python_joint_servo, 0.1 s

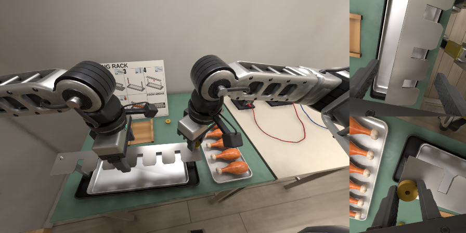R joints 84 33 -79 129 -89 99 -121, 303 -80 188, 1 0 -100, -60 80 0, 28. L joints 86 41 -81 135 -87 97 8, 287 115 189, 0 0 -100, -100 -6 0, 85. Torso joints 481. Base. Head -4 46. Camera 120 -5 495, 69 -5 -72, -7 -100 0
right.servo_j([1.469, 0.570, -1.384, 2.248, -1.561, 1.723, -2.113])
right.gripper.move(0.028)
left.servo_j([1.508, 0.711, -1.412, 2.354, -1.521, 1.687, 0.132])
left.gripper.move(0.085)
torso.move(0.481)
base.move(0.000, 0.000, 0.000)
head.move(-0.069, 0.801)

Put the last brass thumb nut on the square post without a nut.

right.servo_j([1.462, 0.570, -1.386, 2.242, -1.563, 1.722, -1.613])
right.gripper.move(0.018)
left.servo_j([1.557, 0.664, -1.415, 2.214, -1.491, 1.694, 0.313])
left.gripper.move(0.045)
torso.move(0.482)
head.move(-0.068, 0.798)
